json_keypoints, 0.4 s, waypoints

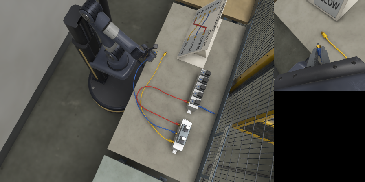R 302 92 919, 29 53 -80, 87 -50 -1, 13. Base. Camera 502 -540 2292, -14 24 -96, 91 41 -3
{"arm": {"points": [266.7, 29.2, 1014.8, 287.3, 100.5, 919.0, 316.2, 84.0, 918.7]}, "base": [0.0, 0.0, 0.000]}

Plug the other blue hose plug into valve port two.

{"arm": {"points": [343.7, 19.5, 1034.3, 399.9, 64.5, 937.8, 409.9, 47.2, 937.6]}}
